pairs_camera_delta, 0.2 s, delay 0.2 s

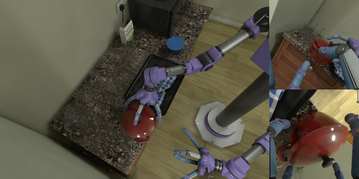R 47 146 1070, -18 82 54, -41 43 -80, 177, tips 0 -95 179, 114 0 177, 0 102 179, -115 0 176. L 226 343 919, -93 -18 31, -15 -59 -79, 42, tips 0 31 179, 146 0 157, 0 -30 179, -146 0 158. Camera 2029, -6 -47 -88

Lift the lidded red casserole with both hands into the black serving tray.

R: position x=+1 y=+1 z=+0 rotation rx=+0.0 ry=+0.0 rz=-0.2 grip=-2 thumb thumb_x=+0 thumb_y=+2 thumb_z=+0 index index_x=-8 index_y=+0 index_z=+1 middle middle_x=+0 middle_y=-6 middle_z=+0 ring ring_x=+9 ring_y=+0 ring_z=+2 | L: position x=+0 y=+0 z=+0 grip=-1 thumb thumb_x=+0 thumb_y=+0 thumb_z=+0 index index_x=-1 index_y=+0 index_z=+0 middle middle_x=+0 middle_y=+0 middle_z=+0 ring ring_x=+0 ring_y=+0 ring_z=-1
